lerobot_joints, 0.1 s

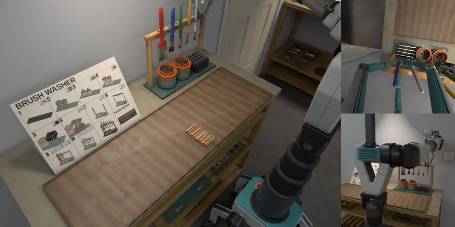R joints 101 19 -77 33 -103 107 125, 727 -207 311, 0 -7 -100, 38 92 -6, 32, tips 0 -22 200, 19 11 200, -19 11 200. Torso joints 375. Base. Camera -16 789 851, 48 -51 -72, -72 -70 2
{"j1.pos": 101.2, "j2.pos": 18.9, "j3.pos": -76.9, "j4.pos": 32.6, "j5.pos": -102.9, "j6.pos": 107.1, "j7.pos": 124.5, "grip.pos": 18, "thumb_x.pos": 0.0, "thumb_y.pos": -22.3, "thumb_z.pos": 199.9, "index_x.pos": 19.3, "index_y.pos": 10.6, "index_z.pos": 199.8, "middle_x.pos": -19.1, "middle_y.pos": 11.2, "middle_z.pos": 199.9, "t1.pos": 374.6, "forward.pos": 0.0, "left.pos": 0.0, "turn_left.pos": 0.0}

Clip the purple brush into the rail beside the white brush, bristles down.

{"j1.pos": 102.3, "j2.pos": 19.0, "j3.pos": -76.8, "j4.pos": 32.6, "j5.pos": -102.9, "j6.pos": 107.6, "j7.pos": 124.4, "grip.pos": 20, "thumb_x.pos": 0.0, "thumb_y.pos": -23.4, "thumb_z.pos": 199.9, "index_x.pos": 20.3, "index_y.pos": 11.6, "index_z.pos": 199.8, "middle_x.pos": -20.1, "middle_y.pos": 12.2, "middle_z.pos": 199.9, "t1.pos": 374.6, "forward.pos": 0.0, "left.pos": 0.0, "turn_left.pos": 0.0}
